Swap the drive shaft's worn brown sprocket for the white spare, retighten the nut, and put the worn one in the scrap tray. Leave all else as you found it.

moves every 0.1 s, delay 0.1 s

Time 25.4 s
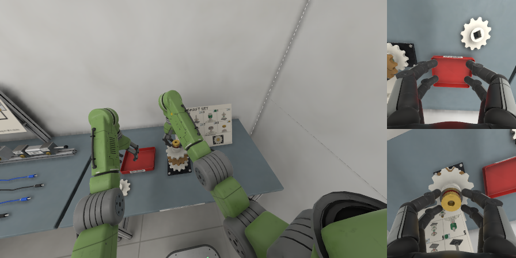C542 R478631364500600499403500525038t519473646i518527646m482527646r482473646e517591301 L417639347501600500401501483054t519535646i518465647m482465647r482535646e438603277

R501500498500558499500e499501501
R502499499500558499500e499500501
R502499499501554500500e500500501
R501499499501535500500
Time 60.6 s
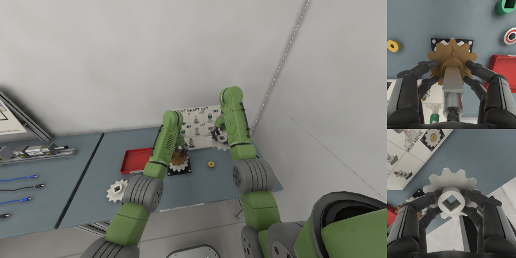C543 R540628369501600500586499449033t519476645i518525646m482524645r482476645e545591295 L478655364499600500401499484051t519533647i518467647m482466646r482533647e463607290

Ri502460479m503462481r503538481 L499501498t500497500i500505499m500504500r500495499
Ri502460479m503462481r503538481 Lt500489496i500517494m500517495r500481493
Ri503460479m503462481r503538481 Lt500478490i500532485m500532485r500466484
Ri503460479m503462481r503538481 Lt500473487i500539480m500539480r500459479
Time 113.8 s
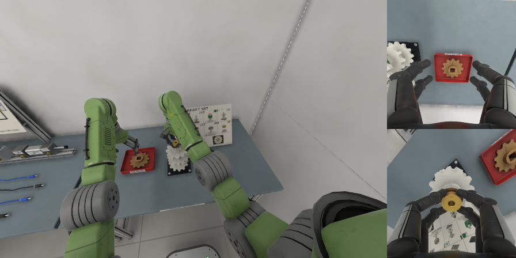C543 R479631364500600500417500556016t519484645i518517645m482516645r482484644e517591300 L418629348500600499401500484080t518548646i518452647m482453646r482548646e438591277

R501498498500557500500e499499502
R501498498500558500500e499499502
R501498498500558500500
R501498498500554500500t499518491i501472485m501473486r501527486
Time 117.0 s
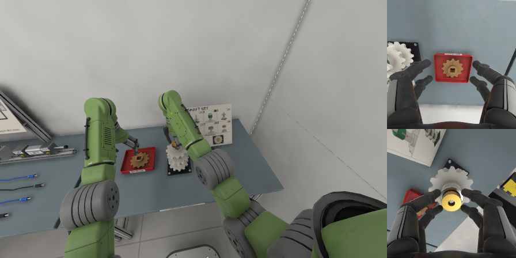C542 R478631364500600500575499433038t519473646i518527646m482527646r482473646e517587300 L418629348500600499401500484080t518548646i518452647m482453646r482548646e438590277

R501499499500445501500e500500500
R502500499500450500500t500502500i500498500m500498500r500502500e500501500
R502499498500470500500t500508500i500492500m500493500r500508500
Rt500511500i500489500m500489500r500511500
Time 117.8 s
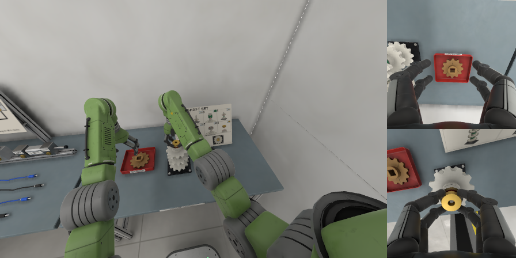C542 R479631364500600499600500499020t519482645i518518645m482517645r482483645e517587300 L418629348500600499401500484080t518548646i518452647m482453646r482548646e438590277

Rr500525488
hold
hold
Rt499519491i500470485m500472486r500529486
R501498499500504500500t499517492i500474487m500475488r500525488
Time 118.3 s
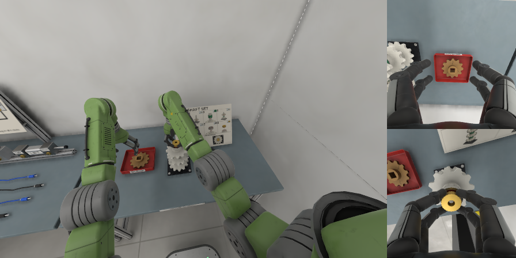C542 R479631364500600500600500497017t520484645i518516645m482516645r482484645e517588299 L418629348500600499401500484080t518548646i518452647m482453646r482548646e438590277

R501498499500523500500
R501498499500544500500
R501498499500555500500t498518492i500472486m500473487r500527487
R501498499501557500500t498521490i500469483m500470484r500530484e499505504
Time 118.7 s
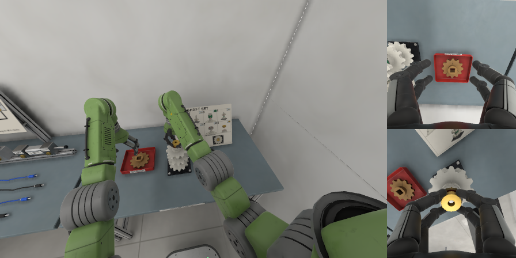C542 R479631364500600499590499457017t520484645i518516645m482516645r482484645e517590300 L418629348500600499401500484080t518548646i518452647m482453646r482548646e438590277

R501498499501556500500t499523488i500465480m500466481r500534481e500500502
R501498499500557500500t499524487i500464478m500465479r500535479e500498502
R501498499500557500500e500499503
R501498499500557500500e500499501
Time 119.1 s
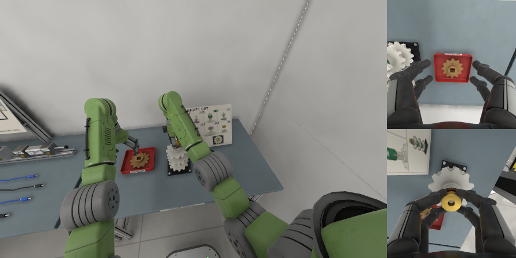C542 R478632364500600500530500405015t520484645i518516645m482515645r482485645e517591300 L418629348500600499401500484080t518548646i518452647m482453646r482548646e438591277

R501498499501557500500e500499502
R501498499500557500500e500498502
R501498499500557500500e499499503
R502498499500557500500e499499502
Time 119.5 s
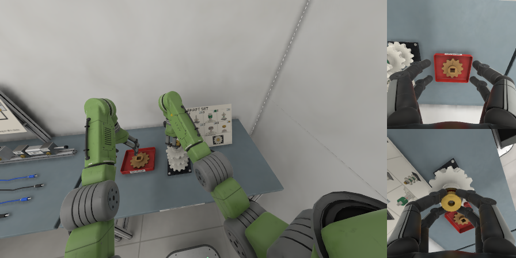C542 R478632364500600500451500413015t520484644i518516645m482515645r482485645e517592300 L418629348500600499401500484080t518548646i518452647m482453646r482548646e438591277

R502498498500557500500e499499502
R501498498500558500500e499498502
R501498498500557500500e499499503
R502498498500557500500e499498503
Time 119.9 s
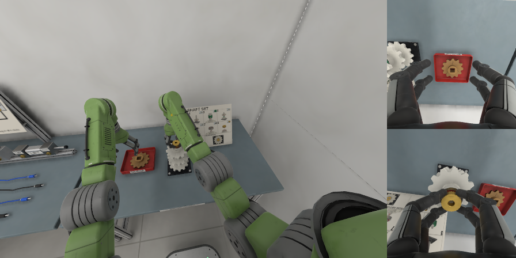C543 R479632364500600500403500476015t520484644i518516645m482515645r482485645e517592300 L418629348500600499401500484080t518548646i518452647m482453646r482548646e438591277

R501498498500557500500e500498503
R501498498500555500500e500499502
R501498498500543500500e500499503
R501498498500530500500t498521490i501468483m501468483r501531483
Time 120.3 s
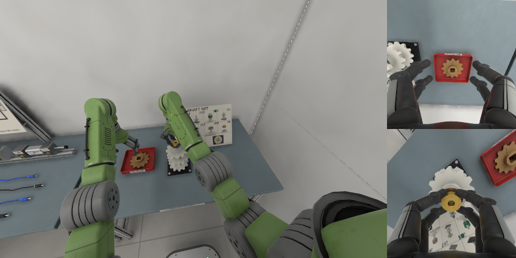C543 R478632364500600500414500551015t520484644i518515645m482515645r482485645e517591300 L418629348500600499401500484080t518548646i518452647m482453646r482548646e438591277

R501498498500524500500t498524488i501465479m501465479r501535479e500501503
R501498498500523501500i501465479m501465479r501535479e500499503
R501499498500499500500i501465479m501465479r501534480e499500502
Ri501464478m501467481r501532481
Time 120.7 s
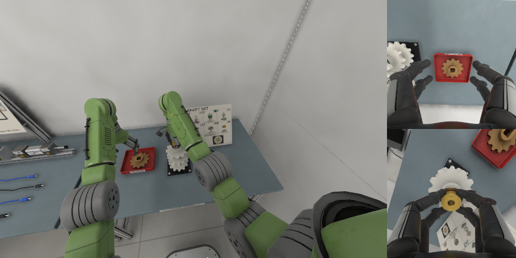C543 R479632364500600500433500574018t519482645i518516645m482514644r482487644e516592300 L418629347500600499401500484080t518548646i518452647m482453646r482548646e438591277

hold
hold
hold
R500499497500508500500i501463478m501469482r501532481e499499502
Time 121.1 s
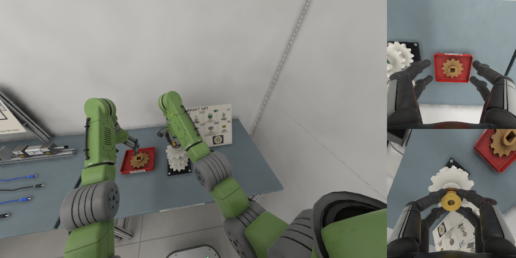C543 R479632364501600500427500568018t520483645i518517645m482514644r482486645e516592300 L418629347500600499401500484080t518548646i518452647m482453646r482548646e438591277

R500499497500517500500t498524488i501464479m501469483r501531482
R500499497501521500500i501464479m501470483r501530482e499500502
R500499498500500500500i501465479m501470483r501528483
Ri501464479m501472484r501526484
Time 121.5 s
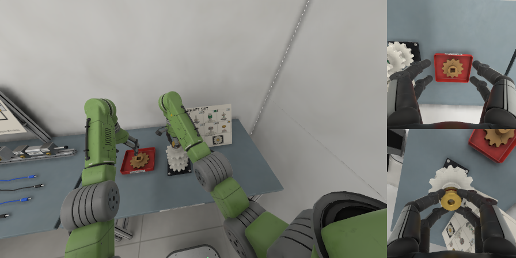C543 R479632364500600500440500580021t519481646i518518645m482512644r482489644e516592300 L418629347500600499401500484080t518548646i518452647m482453646r482548646e438591277

Ri501463479m501473485r501526484
Ri501463479m501474485r501527484
hold
Rt499526487i501463479m501473485r501528484
R500499497501503500500i501462478m501473485r501528483
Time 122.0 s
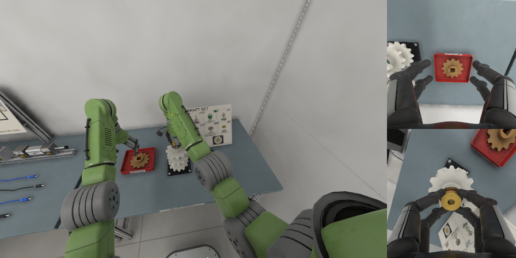C543 R479632364500600499434501575020t519482645i518518645m482512644r482488644e516591300 L418629348500600499401500484080t518548646i518452647m482453646r482548646e438591277

R500499497501509500500t499525487i501464479m501474485r501527484
R500498497500509499500t499513495i501481492m501487494r501514493
Rt500501500i500500501m500499500r500499500
R499497497500503500500t500499500i500501500m500501500
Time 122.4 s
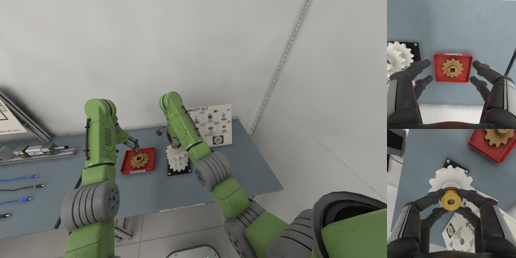C543 R479632364500600500440500580021t520481646i518518645m482512644r482489644e516592300 L418629347500600499401500484080t518548646i518452647m482453646r482548646e438591277

R499496497i500501500m500501500r500498500
R499493496t500500499i500501499m500501499r500498499
R499487496t500499500i500502500m500502500r500496500
R502482497t499491500i500509500m500513501r500486501
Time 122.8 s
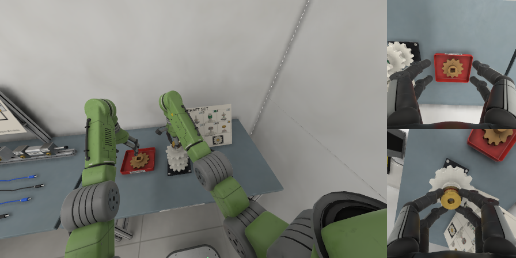C543 R479631364500600499442500582028t520478646i518522646m482515645r482485645e516591300 L418629347500600499401500484080t518548646i518452647m482453646r482548646e438591277

R507478499t499485501i500515500m500522501r500478501
R520482501t499482500i500518500m500523501r500477501
R533490502t499482500i500518500m500521501r500480500
R546499503i500513500r500487500
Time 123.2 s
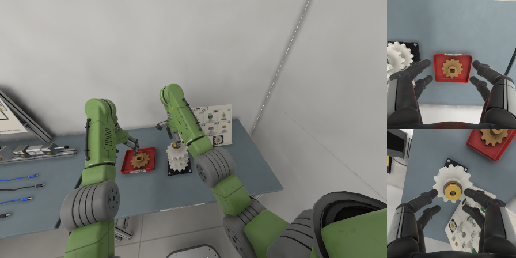C542 R482623365500600500442500582056t519464646i518535646m482534646r482465646e519586301 L418630348500600500401500484080t518548646i518452647m482453646r482548646e438591277

R553503504t500494500
R556504504m500503500
R557504504
R556505504
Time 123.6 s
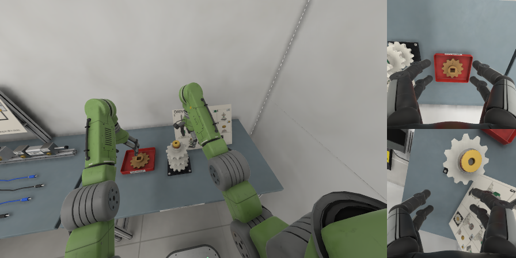C542 R502624366500600500443500582080t518452646i518548646m482547647r482452646e529587298 L418629348500600499401500484080t518548646i518452647m482453646r482548646e438591277

R555505504
R553504503
R549504503
R537503502
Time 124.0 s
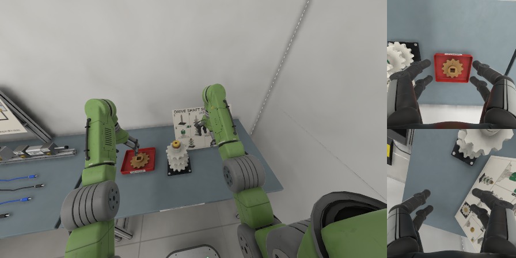C542 R522626368500600500442500582080t518452646i518548646m482547647r482452646e539588296 L418629348500600499401500484080t518548646i518452647m482453646r482548646e438591277

R522501501
R510500500
hold
hold
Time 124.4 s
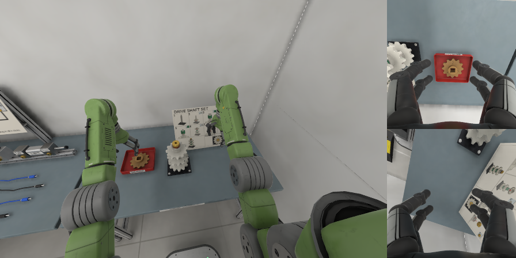C542 R535627369500600499442500582080t518452646i518548646m482547647r482452646e543589296 L418629348500600499401500484080t518548646i518452647m482453646r482548646e437591277

hold
hold
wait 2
R500499498
R499499498
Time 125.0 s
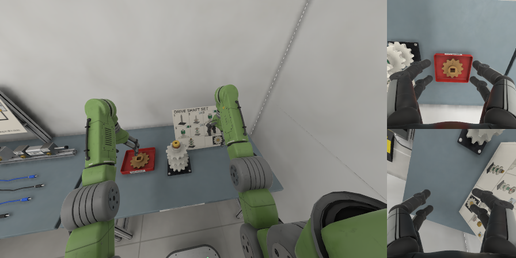C542 R535627369500600499442501582080t518452646i518548646m482547647r482452646e543589296 L418629348500600499401500484080t518548646i518452647m482453646r482548646e438591277

hold
hold
hold
hold
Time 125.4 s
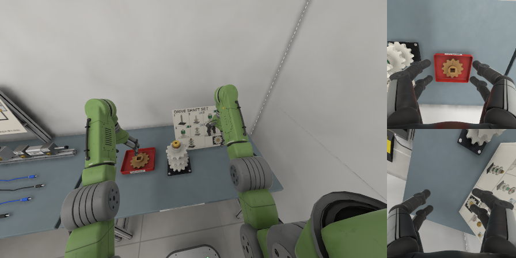C542 R535627369500600499442501582080t518452646i518548646m482547647r482452646e543589296 L418629348500600499401500484080t518548646i518452647m482453646r482548646e438591277

hold
hold
hold
hold
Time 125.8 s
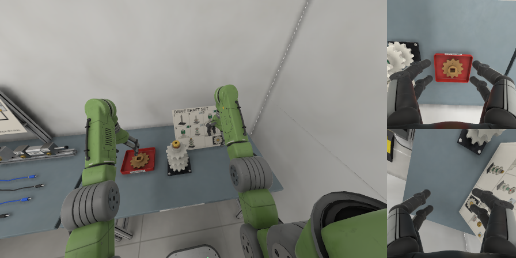C542 R535627369500600499442501582080t518452646i518548646m482547647r482452646e543589296 L418629348500600499401500484080t518548646i518452647m482453646r482548646e438591277

hold
hold
hold
hold
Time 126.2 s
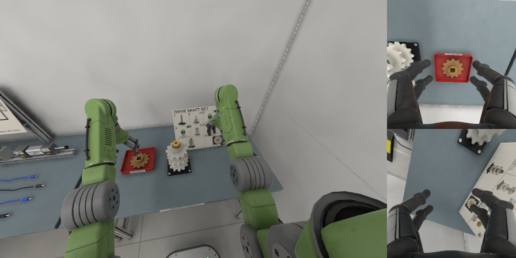C542 R535627369500600499443501582080t518452646i518548646m482547647r482452646e543589296 L418629348500600499401500484080t518548646i518452647m482453646r482548646e438591277

done
